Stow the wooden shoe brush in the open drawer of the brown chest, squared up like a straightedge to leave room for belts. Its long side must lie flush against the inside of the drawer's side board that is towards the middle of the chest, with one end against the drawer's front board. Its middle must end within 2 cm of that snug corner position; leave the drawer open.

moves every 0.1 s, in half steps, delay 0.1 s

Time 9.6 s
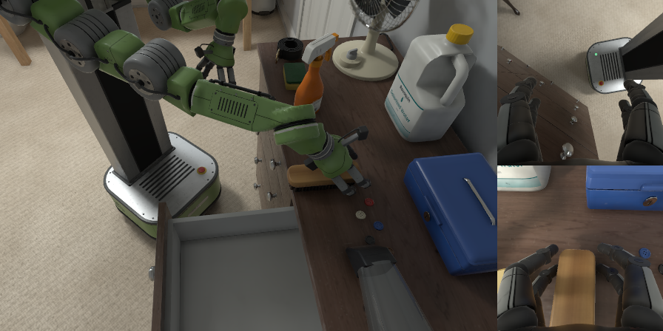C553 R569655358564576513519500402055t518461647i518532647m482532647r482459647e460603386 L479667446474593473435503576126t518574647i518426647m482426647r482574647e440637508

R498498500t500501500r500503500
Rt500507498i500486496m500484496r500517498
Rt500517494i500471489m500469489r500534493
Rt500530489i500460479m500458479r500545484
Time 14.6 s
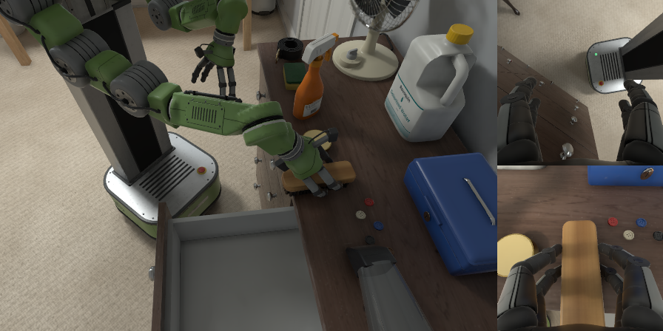C553 R553655357562578511518500402050t519467647i518533647m482530647r482471647e448618388 L479667446474593473435503576126t518574647i518426647m482426647r482574647e440637508

Rt500531488i500457481m500461482r500537483
hold
Rm500463483
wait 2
R484482499
R468464495
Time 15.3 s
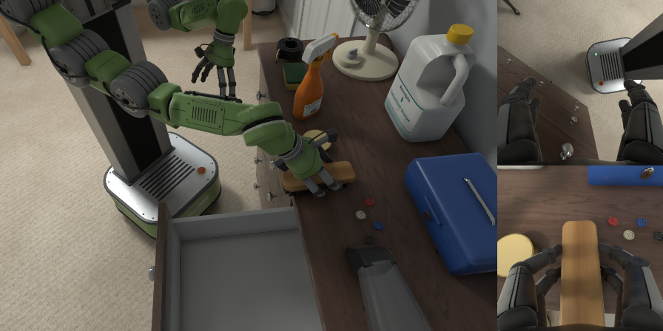C553 R553656357562578511518500402047t519469646i518532646m482528646r482473645e447618388 L479667446474593473435503576126t518574647i518426647m482426647r482574647e440637508

R452446490
R441436486
R427436475
R416444461
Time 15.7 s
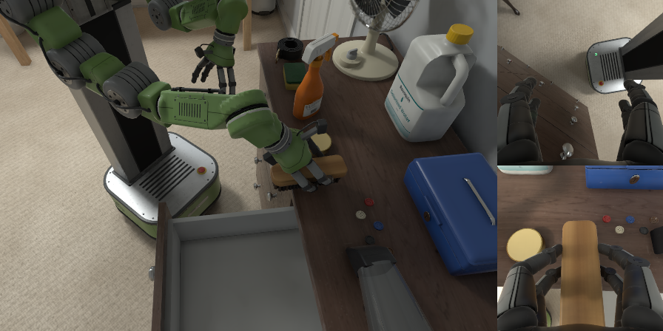C553 R544647355562578511518499402047t519469646i518532646m482528646r482473645e442619388 L479667446474593473435503576126t518574647i518426647m482426647r482574647e440637508

R410462448502502500500
R408478440
R407496434500504502500
R409508434
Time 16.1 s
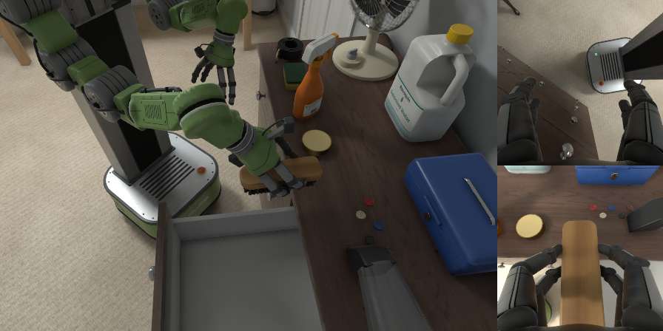C553 R527638345563577510517499401047t519469646i518532646m482528646r482473645e433620385 L479667446474593473435503576126t518574647i518426647m482426647r482574647e440637508

R415526435500504502500e457520478
R422540439e461526482
R432550451502504500500e465530485 Le502498500
R446552460
